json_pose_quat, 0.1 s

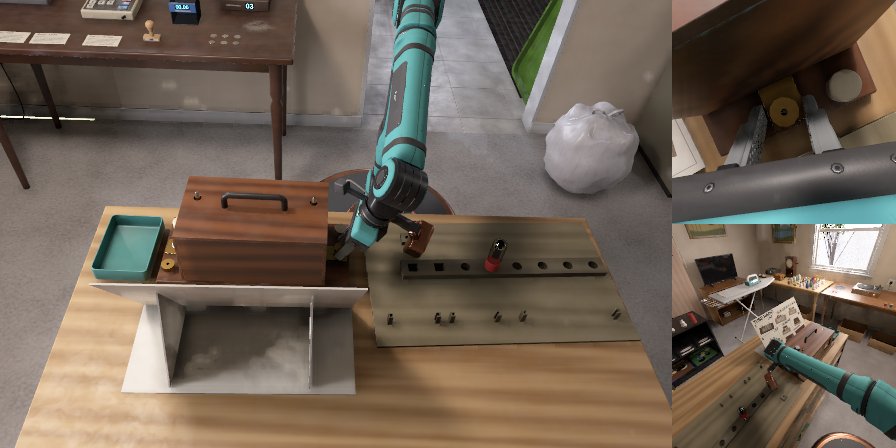R 538 -218 49, -14 -42 -90, -95 32 0, 37. Camera 1329 -367 954, -68 11 -72, 11 99 5
{"arm": {"position": [0.538, -0.218, 0.049], "rotation": [0.184, 0.567, -0.792, 0.135], "gripper": 0.037}}

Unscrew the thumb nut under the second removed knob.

{"arm": {"position": [0.540, -0.220, 0.048], "rotation": [0.219, 0.323, -0.918, 0.078]}}
